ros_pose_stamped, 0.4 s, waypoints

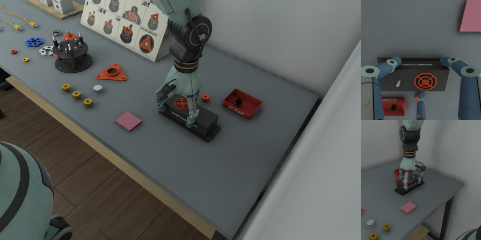R 476 -103 43, 1 0 -100, 40 92 0, 93, tips 0 -54 146, 47 26 146, -48 28 147. Base. Camera 65 -444 565, 53 44 -73, 69 -72 7
pose: {position: {x: 0.4763, y: -0.1029, z: 0.0434}, orientation: {x: 0.204, y: 0.979, z: 0.001, w: 0.005}}
gripper: {position: 0.0928}
thumb: {thumb_x: 0.0000, thumb_y: -0.0542, thumb_z: 0.1465}
index: {index_x: 0.0468, index_y: 0.0262, index_z: 0.1462}
middle: {middle_x: -0.0479, middle_y: 0.0279, middle_z: 0.1469}
base: {forward: 0.0000, left: 0.0000, turn_left: 0.000}

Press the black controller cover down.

pose: {position: {x: 0.4828, y: -0.1052, z: 0.0424}, orientation: {x: 0.204, y: 0.979, z: 0.001, w: 0.005}}
gripper: {position: 0.0925}
thumb: {thumb_x: 0.0000, thumb_y: -0.0544, thumb_z: 0.1465}
index: {index_x: 0.0478, index_y: 0.0267, index_z: 0.1462}
middle: {middle_x: -0.0472, middle_y: 0.0277, middle_z: 0.1469}
base: {forward: -0.0001, left: 0.0001, turn_left: 0.000}
